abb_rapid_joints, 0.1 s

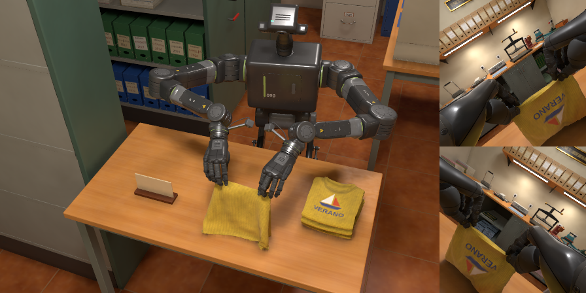R joints 113 41 -99 103 45 -57 80, 639 -122 194, 39 14 -91, 92 3 40, 0, tips 15 40 123, 22 49 125, 5 51 126, -11 43 119, -28 49 109. L joints 99 28 -81 89 51 -51 54, 662 12 193, 33 -26 -91, -86 31 -40, 0, tips 18 -41 124, 23 -55 127, 6 -53 125, -13 -47 122, -27 -49 109. Torso joints 197. Base. Camera 1717 157 1260, -75 -20 -64, -22 98 -5
T_ROB_R: MoveAbsJ [113.3,40.9,-99.1,103.4,44.9,-57.2,79.6], vmax, fine, tool0;
T_ROB_R: g_MoveTo 0.0;
T_ROB_R: Set_thumb [15.1,39.7,123.4];
T_ROB_R: Set_index [22.0,48.6,125.1];
T_ROB_R: Set_middle [5.4,51.0,126.1];
T_ROB_R: Set_ring [-10.9,42.5,119.3];
T_ROB_R: Set_little [-28.0,49.1,109.0];
T_ROB_L: MoveAbsJ [98.9,28.1,-80.6,89.0,51.0,-50.8,53.9], vmax, fine, tool0;
T_ROB_L: g_MoveTo 0.0;
T_ROB_L: Set_thumb [17.9,-40.7,124.3];
T_ROB_L: Set_index [22.8,-54.6,126.9];
T_ROB_L: Set_middle [6.4,-52.7,125.0];
T_ROB_L: Set_ring [-12.5,-47.0,122.1];
T_ROB_L: Set_little [-27.4,-48.8,109.2];
Set_torso [197.0];
Set_base [0.0,0.0,0.0];

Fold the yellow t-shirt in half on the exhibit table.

T_ROB_R: MoveAbsJ [112.7,41.3,-99.1,104.8,44.0,-57.8,80.5], vmax, fine, tool0;
T_ROB_R: Set_thumb [21.5,80.0,98.4];
T_ROB_R: Set_index [17.6,23.3,110.6];
T_ROB_R: Set_middle [4.9,36.4,117.8];
T_ROB_R: Set_ring [-10.9,42.4,119.2];
T_ROB_L: MoveAbsJ [98.5,28.9,-80.8,90.6,50.2,-51.0,54.9], vmax, fine, tool0;
T_ROB_L: Set_thumb [22.4,-83.7,97.2];
T_ROB_L: Set_index [17.2,-23.0,110.8];
T_ROB_L: Set_middle [5.3,-41.4,119.1];
T_ROB_L: Set_ring [-12.4,-47.7,121.8];
T_ROB_L: Set_little [-27.3,-48.7,109.2];
